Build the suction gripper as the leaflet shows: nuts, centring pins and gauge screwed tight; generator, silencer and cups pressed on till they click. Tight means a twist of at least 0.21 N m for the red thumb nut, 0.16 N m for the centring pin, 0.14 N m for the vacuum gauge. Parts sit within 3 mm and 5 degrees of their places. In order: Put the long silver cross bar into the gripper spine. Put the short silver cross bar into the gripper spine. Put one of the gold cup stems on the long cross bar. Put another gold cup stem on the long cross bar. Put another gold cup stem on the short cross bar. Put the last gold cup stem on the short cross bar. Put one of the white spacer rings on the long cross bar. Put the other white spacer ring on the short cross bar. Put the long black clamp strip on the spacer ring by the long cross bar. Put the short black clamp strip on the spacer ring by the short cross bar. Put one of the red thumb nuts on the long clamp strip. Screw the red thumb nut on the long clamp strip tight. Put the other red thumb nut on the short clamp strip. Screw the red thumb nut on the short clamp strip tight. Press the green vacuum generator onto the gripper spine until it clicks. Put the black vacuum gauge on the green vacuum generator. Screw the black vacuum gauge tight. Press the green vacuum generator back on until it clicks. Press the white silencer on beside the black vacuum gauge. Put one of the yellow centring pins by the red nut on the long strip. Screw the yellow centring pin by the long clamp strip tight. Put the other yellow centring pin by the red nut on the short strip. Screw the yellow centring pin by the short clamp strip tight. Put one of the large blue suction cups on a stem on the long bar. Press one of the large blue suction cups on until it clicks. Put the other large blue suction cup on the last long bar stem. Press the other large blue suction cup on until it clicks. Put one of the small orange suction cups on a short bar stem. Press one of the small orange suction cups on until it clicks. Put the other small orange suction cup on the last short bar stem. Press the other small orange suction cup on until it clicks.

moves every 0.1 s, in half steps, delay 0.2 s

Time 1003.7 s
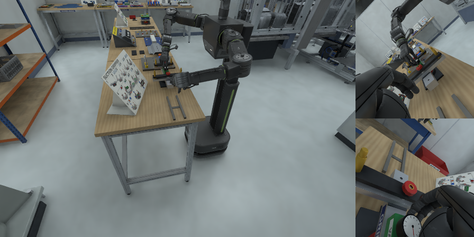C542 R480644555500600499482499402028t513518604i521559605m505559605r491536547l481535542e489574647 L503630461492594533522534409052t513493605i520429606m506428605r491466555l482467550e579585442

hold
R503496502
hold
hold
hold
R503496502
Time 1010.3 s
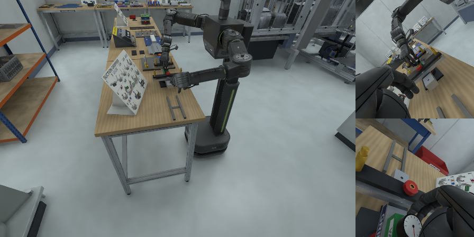C542 R481645554500600499482499402027t513518604i521558605m505559604r491536547l481535542e489575647 L503630461492594533522534409052t513493605i520429606m506428605r491466555l482467550e579586442

hold
hold
hold
R500500503t502526492i498487497m499487496
Rt501509498i499496499m500495499
Rt500499500i500501500m500501500
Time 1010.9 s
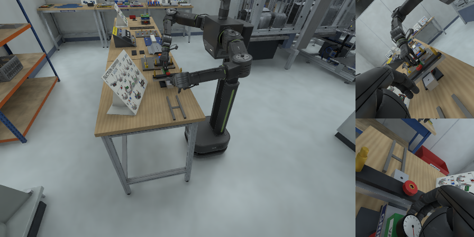C542 R481645555500600499482499402028t513519604i521559605m505559604r491536547l481535542e489575648 L503630461492594533522534409052t513493605i520429606m506428605r491466555l482467550e579585442

Rt500498500i500501500
Rt500498500i500501500m500502500
Rt500498500i500502500m500502500
Rt500494500i499505500m500506500r500499501l500500501
Rt500490500i499512500m500511500
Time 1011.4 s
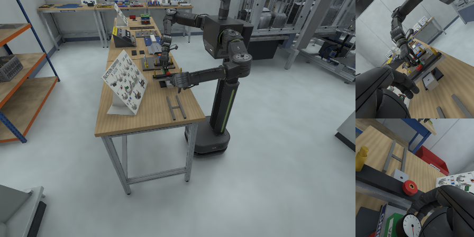C542 R480645555500600499482499402033t513516604i522562605m505562605r491536547l481535542e489575648 L503630461493594533522534409052t513493605i520429606m506428605r491466555l482467550e579585442

Ri499510500m500510500r500498505l501498504
Ri499506500m500505500r500499504l501498505
hold
Rr500500502
Rl500500501
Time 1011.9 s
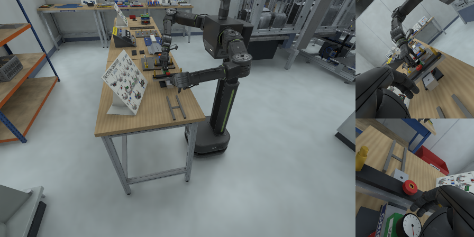C542 R480645555500600499482499402053t513506604i520572606m505572605r491534551l482533547e489575648 L503630461493594533522534409052t513493605i520429606m506428605r491466555l482467550e579585442

Rr500500502l500500501
Rm500501500l500500501
Rr500500502l500500501
Rl500500501
hold
Rr500500501
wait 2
R503498502500504500500
R502498501500508500500
R502498501500516500500
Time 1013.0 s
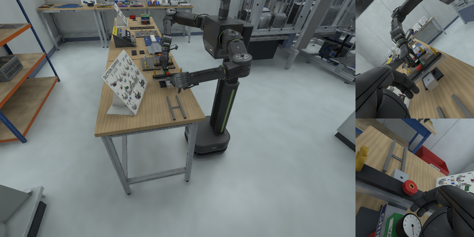C542 R480645555500600499481500402054t513506604i520572606m505573605r491534555l482533550e489575648 L503630461493594533522534409052t513493605i520429606m506428605r491466555l482467550e579585442

R502498501500524500500
R502496504502530501500
R502496504500534503500
R502496504500536503500
R500496503499538502500
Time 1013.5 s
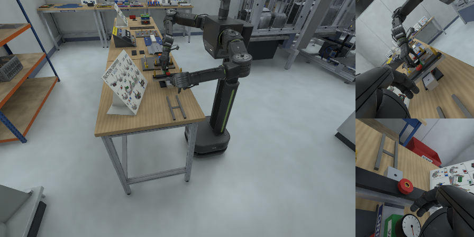C542 R480645555500600500464500407054t513506604i520572606m505573605r491534555l482533550e489577648 L503630461493594533522534409052t513493605i520429606m506428605r491466555l482467550e579585442

R500496503500538500500
R500498503500538500500
R502500504500536500500e495508486
R501500506500536500500
R501500506500536500500
